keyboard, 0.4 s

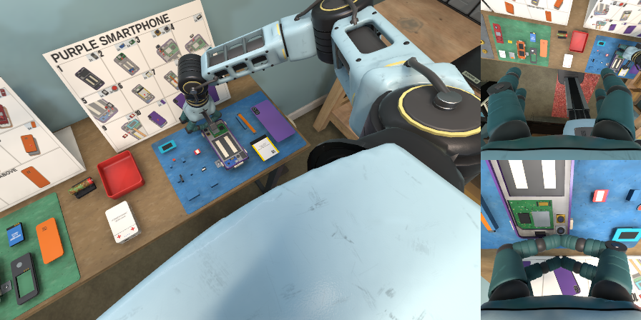R -119 591 412, -7 99 10, -85 0 -53, 0, tips 19 -6 109, 19 6 109, -19 6 109, -19 -6 109. L -427 143 169, 0 100 0, 76 0 65, 112, tips 19 66 131, 19 -66 131, -19 -66 131, -19 66 131. Base. Head -40 64. Camera 1460, 0 90 44, 100 0 0

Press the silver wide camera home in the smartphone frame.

R> a4 r3 s17 i1 q21 l1 z82 thumb 0 -50 25 index 0 50 26 middle 0 51 25 ring 0 -51 26
